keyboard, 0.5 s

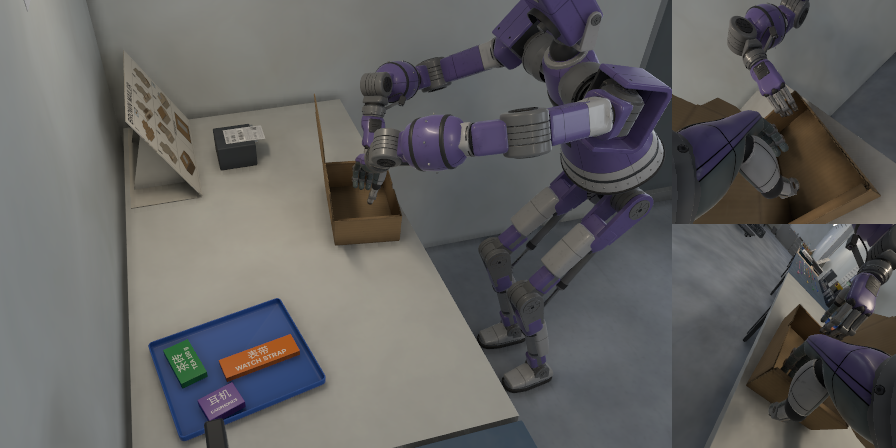R 96 1004 1451, -18 98 -2, 8 0 -100, 44, tips 15 17 125, 21 76 125, 4 76 125, -12 76 122. L 79 949 1260, -16 99 -3, 15 0 -99, 42, tips 15 -18 124, 21 -75 125, 4 -76 125, -13 -77 122. Base. Camera 1063, 0 64 77, 100 0 0

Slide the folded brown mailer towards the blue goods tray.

L> d37 f18 s47 j1
